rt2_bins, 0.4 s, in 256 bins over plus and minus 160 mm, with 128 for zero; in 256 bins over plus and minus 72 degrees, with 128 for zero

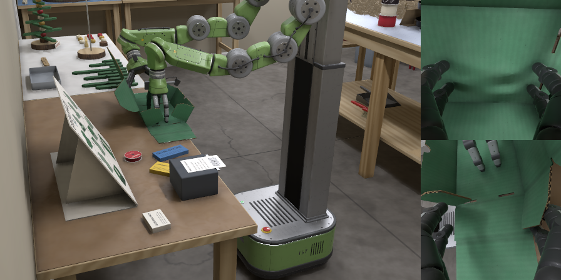R 595 -172 887, -9 68 -73, 97 -12 -23, 121, tips 19 -68 147, 18 69 146, -18 67 147, -18 -68 147. L 605 23 856, 4 -1 -100, 5 100 0, 114, tips 19 65 146, 18 -65 146, -18 -64 147, -18 64 146. Base. Camera 1093 1733 1574, -35 -84 -42, -92 38 1

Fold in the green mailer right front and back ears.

0 117 137 126 111 113 139 54 128 136 130 128 116 130 128 116 131 128 140 130 128 128 128 128 128 128 54 128 127 128 128 129 128 128 128 128 128 128 128 128 128 128
